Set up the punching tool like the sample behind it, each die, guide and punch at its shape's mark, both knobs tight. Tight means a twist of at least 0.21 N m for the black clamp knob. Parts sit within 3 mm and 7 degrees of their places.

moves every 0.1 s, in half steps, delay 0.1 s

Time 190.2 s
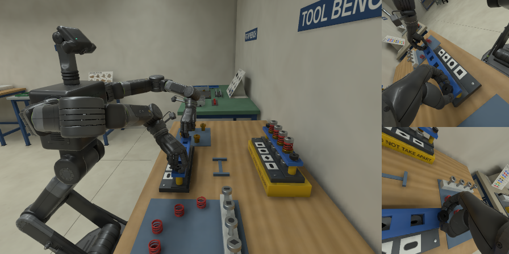C521 R483606424501600500579499439022t512529623i524567625m506565625r489543555l478542551e435537368 L490606505501600499537500593022t518472624i524434625m505436625r490458556l478458551e447550578

L496498499502544502500
Lt491476491m502507497
Rt514524492i497487496 L494498501502506500500
hold
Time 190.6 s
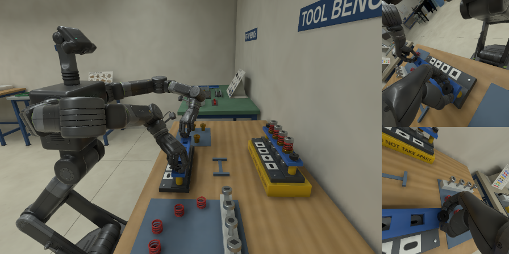C521 R483606424501600500579499439022t512528623i524567625m506565625r489543555l478542551e435537368 L490606504500600499553501585023t518473624i524434625m506436625r490458556l478458551e450550574

Lt490476491
R500498500500508500500
R500498500500540500500
R500498500500570500500e539506553
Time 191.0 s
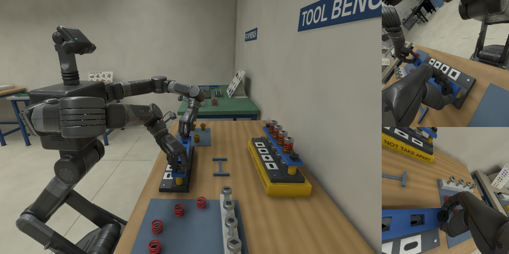C521 R483606424501600500574499433023t513528624i524567625m506564625r489543555l478542551e436537370 L490606505500600499554501584023t516473624i523435625m507434625r490458556l478458551e450550574

R500498502500560500500 Li499511497
hold
hold
Rt508523492i498487496
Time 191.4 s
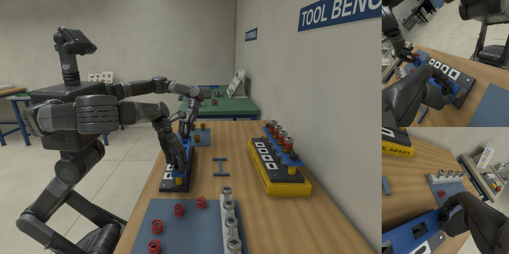C521 R484606424501600500554499416023t517528624i524567625m506566625r489543555l478542551e440538375 L490606505500600499554501584023t516472624i524435625m507434625r490458556l478458551e450551574

hold
Rt504512497i499493498m500495498 Lt495488496i499506498m500505498
Rt499500500i499500500m499500500 Lt501500500i499500500m500501500
Rt500499500i499501500m500501500 Lt500501500i500499500m500499500
Rt500499500i500501500m500502500 Lt499501500i500498500m500498500
Rt501499500i500502500m500502500 L498498500t498501500i500498500m500497500
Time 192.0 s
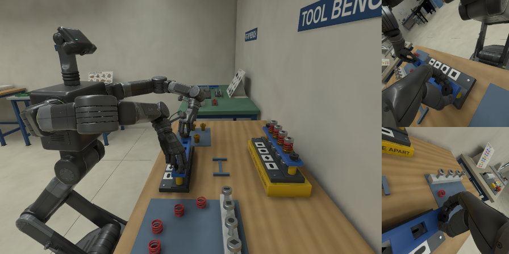C521 R483606424500600500554499416027t517526624i523569625m506567625r489543555l478542551e440538375 L490606504500600499554500584027t517475624i524433625m507433625r490458556l478458551e450551574

Rt500498500i500503500m500503500 L498498500500500500500t499502500i500497500m500497500
Rt500491500i500508500m500508500r500498504l500499503 Lt499508500i500492500m500492500r500500503l501502502
Rt499492500i500506500 Lt499508500r500501504l500501502
Rt499495500r500498507l501498506 Lt499505500i500495500r500503504l500502505
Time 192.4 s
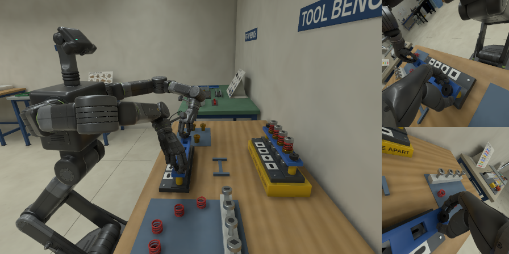C521 R483606424500600500554499416041t516518624i524576625m506575625r490541559l478541553e440538375 L490606504500600499554501584041t516482624i524426625m507425625r490458559l478459553e450551574

Rt499499500m501502500l501499503 Lr500501505
R498486498t499500500r500500504l500500503 L498484500i500499500m499500500r500501504
R498462498l500500502 L498460502500498500500r500499503l501500502
R497442480500492500500r500500502 L505446524500490500500t500503500i500496500m500496500r500500502
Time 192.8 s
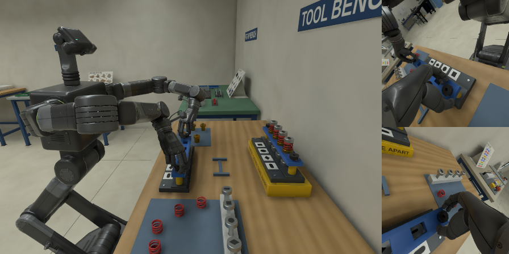C521 R484603424500600500554500416044t515517624i524576625m507576625r490541564l478540558e439536375 L490603505500600499554500584044t515483624i524424625m506424625r490460564l478461557e450550574

R493436450500476500500l501500501 L518454556500478500500i500496500m500496500r500500502l500500502e476478531
R489446419500460500500r500500502l501500501 L528476585500464500500t500503500l500500502e464488547
R487458401500448500500 L534498600500454500500r500500501e457498554
R484476393500440500500 L534516604502446500500e453506555
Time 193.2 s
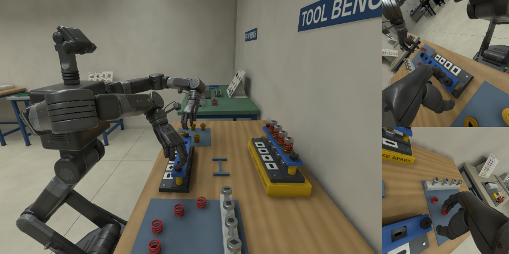C521 R482593411500600500572500431044t515517624i524576625m507576625r490541566l479540559e425532359 L495598519500600499535501594051t515486624i524420625m506420625r490460566l478461559e443547583

R486482395500436500500 L536518604502442500500
R488484397500434500500 L534518602500440500500
R488486397500434500500 L534522606500436500500
R488484395500434500500 L534520606500436498500
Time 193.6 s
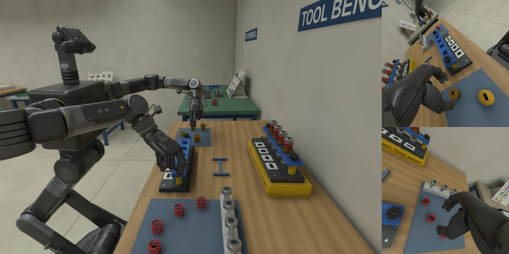C521 R480590390500600500595500469044t515517624i524576625m507576625r490541566l479540559e399539342 L502602540500600499493500600052t515487624i524420625m506420625r490460566l478461560e433549593

R486486397500436500500 L534518602502438498500e460502532
R488486393500438498500 L534518604500438500500e461502527
R489484401500448498500 L534516600500442500500e470500520
R490486411500458498500 L534520604500448500500e482504513
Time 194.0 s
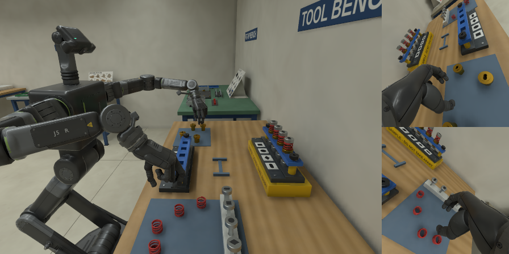C521 R477588369500600501600500509044t515517624i524576625m507576625r490541566l479540559e381547337 L509606560500600499453500588052t515487624i524420625m506420625r490460566l478461560e426550598

R491486435500472500500 L536518600502456498500
R492492459498484500500 L530522585502468498500
R496498482 L520522560502480500500
L513516535500490500500
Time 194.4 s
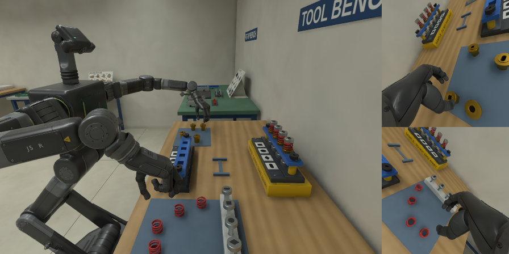C521 R476586359500600500598500522044t515517624i524576625m507576625r490541566l479540559e378547337 L515610577500600500433500575052t515487624i524420625m506420625r490460566l478461560e426552598

R500498500500500500500
L500500502
R498498500
hold
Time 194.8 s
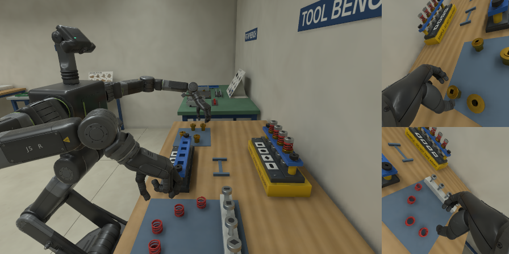C521 R476586359500600500598500522044t515517624i524576625m507576625r490541566l479540559e378547337 L516611579500600500432500574052t515487624i524420625m506420625r490460566l478461560e426552598

hold
hold
hold
R500498502
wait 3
L500508500
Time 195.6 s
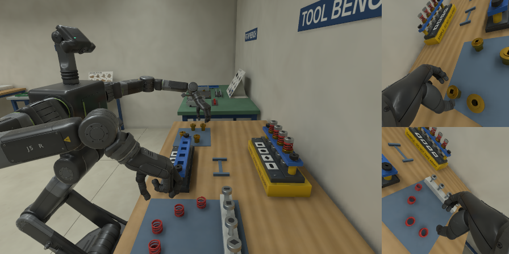C521 R476586359500600500598500522044t515517624i524576625m507576625r490541566l479540559e378547337 L516611579500600500432500574052t515487624i524420625m506420625r490460566l478461560e426552598

L500518502
L500528502
L500532500
L498530500
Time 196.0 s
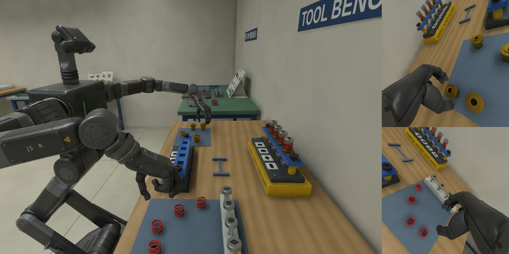C521 R476586359500600500598500522044t515517624i524576625m507576625r490541566l479540559e378547337 L516616579500600500432500574052t515487624i524420625m506420625r490460566l478461560e427554597

L498526500
L498516500
L498508500
hold
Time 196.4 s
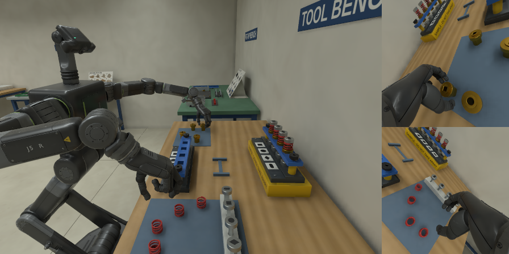C521 R476586360500600500598500522044t515517624i524576625m507576625r490541566l479540559e378547337 L516621579500600500432500574052t515487624i524420625m506420625r490460566l478461560e427556597

hold
Lt500497500i500503500m500503500
Lt500491500i500508500m500508500
Lt500488500i500512500m500512500
Lt500496500i500504500m500505500
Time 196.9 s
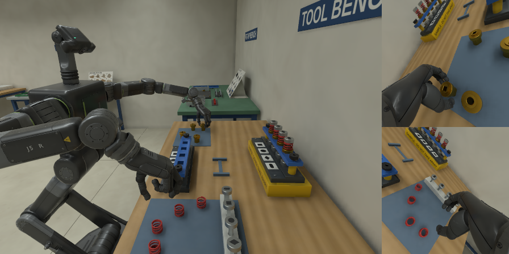C521 R476586359500600500598500522044t515517624i524576625m507576625r490541566l479540559e378547337 L516621579500600500432500574037t515479624i524427625m506427625r490460566l478461560e427556597

Lt500495499i499502499m500502499r500500499l501500499
Lt501484496i499507498m500505497r500500497l501500497
Lt502474492i499512497m500511496
L500498500t502475492i499513497r500500497l500500497
Lt502474492i498515497m499513496r500500497
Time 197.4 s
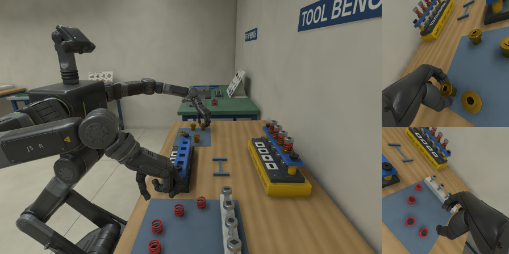C521 R476586360500600500598500522044t515517624i524576625m507576625r490541566l479540559e378547337 L516621579500600500432500574032t515476624i524428625m506429624r490460563l479461557e427556597

Lr500500497l501499498
Lr500500497l501499498
L498496500l500499498
L498492500r500499497l500500498
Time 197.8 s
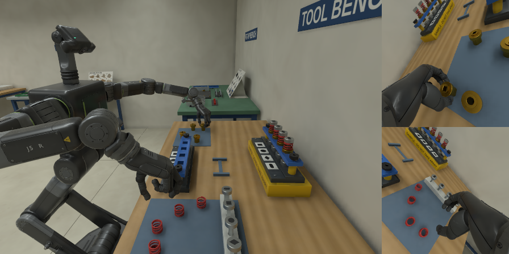C521 R476586359500600500598500522044t515517624i524576625m507576625r490541566l479540559e378547337 L516621579500600500432500574032t515476624i524429625m505429625r490460560l479460554e427556597

L498480500
L500466500l500499498
L500450500
L498440500r499499499e493472505
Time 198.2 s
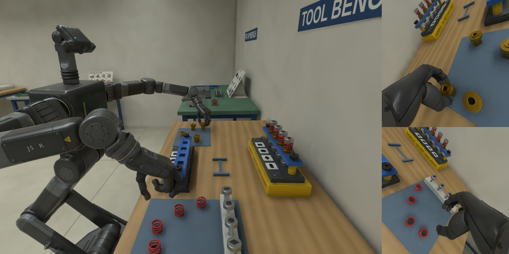C521 R476586360500600500598500522044t515517624i524576625m507576625r490541566l479540559e378547337 L516617579500600500432500574032t515476624i524429625m505429625r490459557l479459552e427554598

L498444500
L498456498
L498476498r500498499
hold
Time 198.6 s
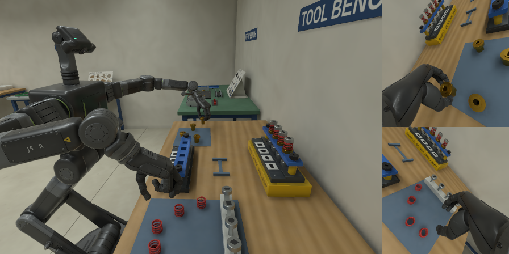C521 R476586360500600500598500522044t515517624i524576625m507576625r490541566l479540559e378547337 L516608579500600500432500574032t515476624i524429625m505429625r490458556l478459551e426551598

hold
L500496500
hold
L494492485
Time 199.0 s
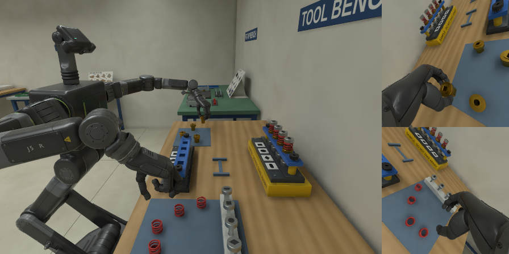C521 R476586360500600500598500522044t515517624i524576625m507576625r490541566l479540559e378547337 L516607579500600500432500574032t515476624i524429625m505429625r490457556l478459551e426551598

L486488459
L479482432500502500500
L470476409
L466472396500504500500
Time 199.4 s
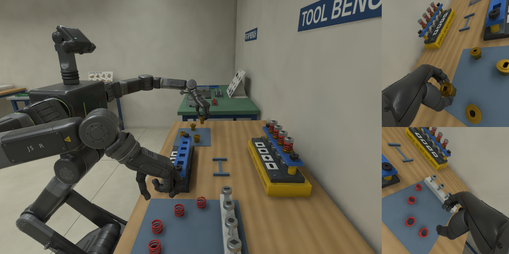C521 R476586360500600500598500522044t515517624i524576625m507576625r490541566l479540559e378547337 L513605568500600500433500574032t515476624i524429625m505429625r490457556l478459551e423549600

L465472390500504500500e494482503
L465474390500504500500e504480497
L465474388498506500500e511480492
L467474389498506500500e518482487
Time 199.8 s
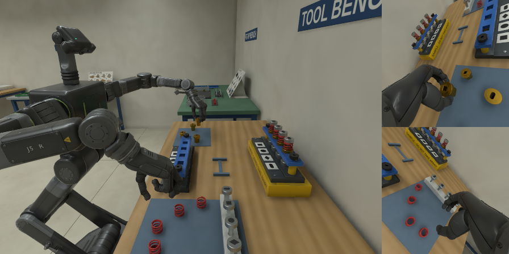C521 R476586359500600500598500522044t515517624i524576625m507576625r490541566l479540559e378548337 L506600546500600500435500576032t515476624i524429625m505429625r490457556l478459551e423546600

R498498500 L467472391498506500500e522478485
L465472392
L466472394498506500500
L465472392
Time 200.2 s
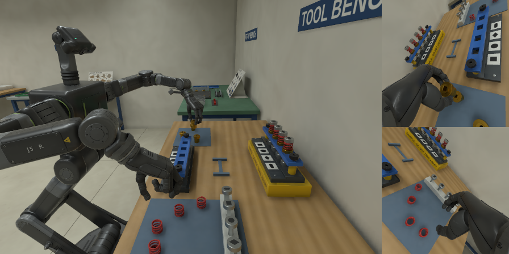C521 R476586359500600500598500522044t515517624i524576625m507576625r490541566l479540559e378548337 L499595524500600499438500578032t515476624i524429625m505429625r490457556l478459551e429542596

L466476394498506500500
L463476390e545470456
L465476390500504500500e548468449
L468490399500504500500e545470447
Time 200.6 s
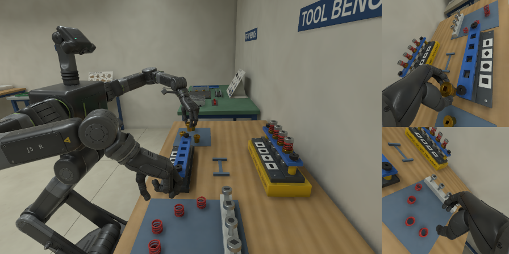C521 R476586359500600500598500522044t515517624i524576625m507576625r490541566l479540559e378548337 L493591502500600499440501580032t515476624i524429625m505429625r490457556l478459551e437537588

L470514413
L478534442498502500500
L486542472
L495532495
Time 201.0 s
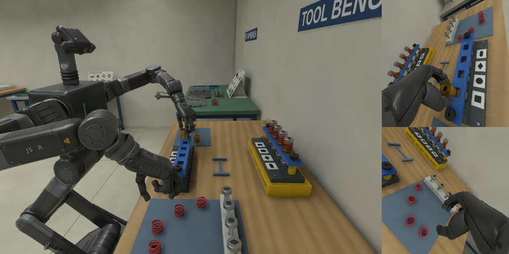C521 R476586359500600500598500522044t515517624i524576625m507576625r490541566l479540559e378548337 L488597488499600499442501581032t515476624i524429625m505429625r490457556l478459551e444536580

L499514504
hold
hold
hold
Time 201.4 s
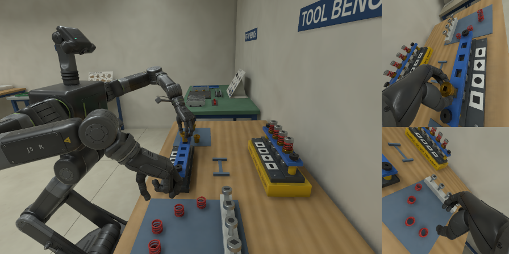C521 R476586359500600500598500522044t515517624i524576625m507576625r490541566l479540559e378548337 L488599489499600498442501581032t515476624i524429625m505429625r490457556l478459551e444537580

L500500502500502500500
L500502502
L500504502
L498504502498500500500
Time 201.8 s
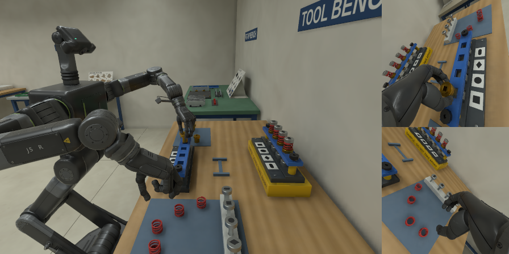C521 R476586359500600500598500522044t515517624i524576625m507576625r490541566l479540559e378548337 L489600489499600499443501582032t515476624i524429625m505429625r490457556l478459551e444538580

L498504500
L498502498
L500500498t501474492i498515496m501512497
L502500502
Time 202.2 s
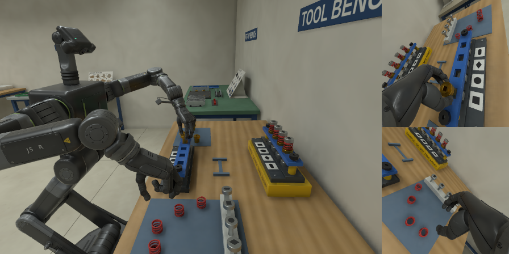C521 R476586359500600500598500522044t515517624i524576625m507576625r490541566l479540559e378548337 L489601488499600498442501582032t514476624i524429625m505429625r490457556l478459551e445538580

L501500506
L499500506
L497500506
L495500505
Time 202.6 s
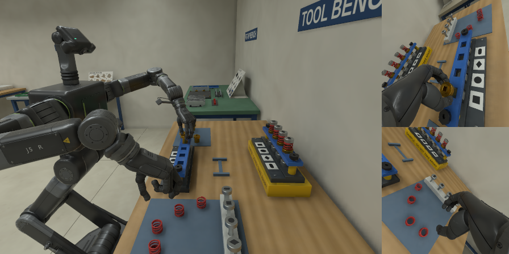C521 R476586359500600500598500522044t515517624i524576625m507576625r490541566l479540559e378548337 L489601489499600498443501582032t514476624i524429625m506429625r490457556l478459551e444539580

L494498501
L494498499
L496498497t504474492
L500498498
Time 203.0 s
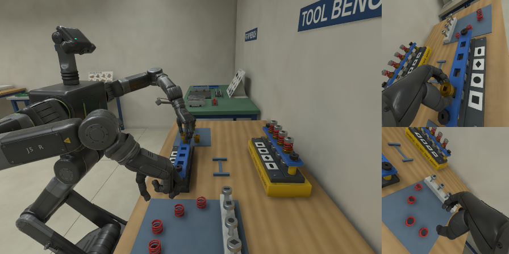C521 R476586359500600500598500522044t515517624i524576625m507576625r490541566l479540559e378548337 L488602488499600498442501582032t514476624i524429625m506429625r490457556l478459551e444539580

L500500500
L500500502
L498500502
L498500502
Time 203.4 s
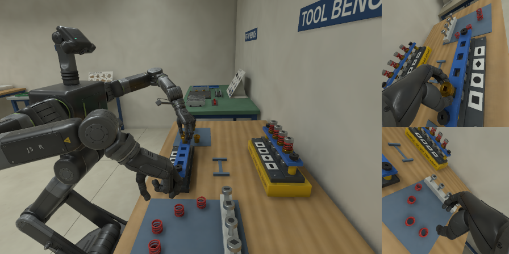C521 R476586359500600500598500522044t515517624i524576625m507576625r490541566l479540559e378548337 L489602488499600498442501582032t515476624i524429625m506429625r490457556l478459551e445539580

L498500502
hold
hold
hold
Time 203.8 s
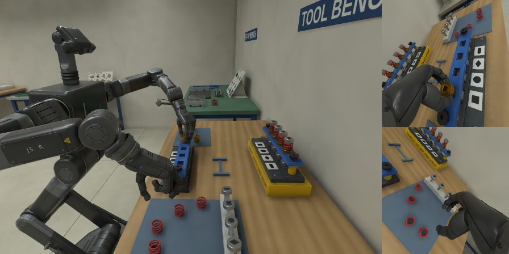C521 R476586359500600500598500522044t515517624i524576625m507576625r490541566l479540559e378548337 L489603488499600498443501582032t515476624i524429625m506429625r490457556l478459551e445539580

L498508502
L498518502
L498522502
L498516502t502480495i498511497m500509497e503502496
Lt501493499i499504499m500503499
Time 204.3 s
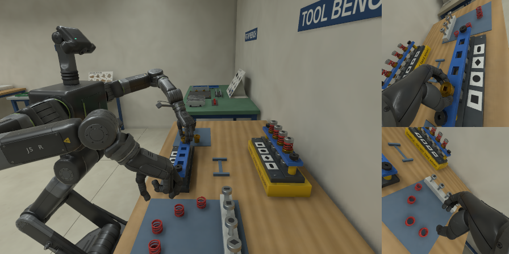C521 R476586359500600500598500522044t515517624i524576625m507576625r490541566l479540559e378548337 L489606488499600498443501582032t515476624i524429625m506429625r490457556l478459551e445541580

Lt500501500i500499500m500499500
Lt500501500i500499500m500499500l501500500
L498502502t500502500i500498500m500498500
Lt500502500i500498500m500497500
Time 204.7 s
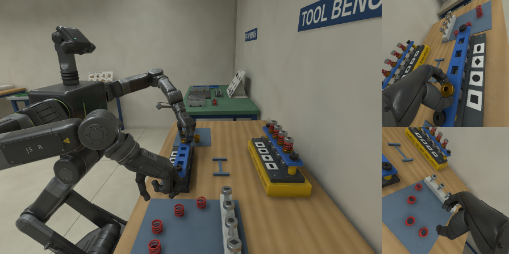C521 R476586359500600500598500522044t515517624i524576625m507576625r490540567l478540559e378548337 L489607488499600498442501582036t515479624i524428625m506428625r490457556l477459551e445540579

Lt500506500i500495500m500494500r500501501l502500501
Lt500509500i500494500m500493500r500502505l502501504
Lt500509500l502502505
Lt500504500m500498500r500501505l501502505
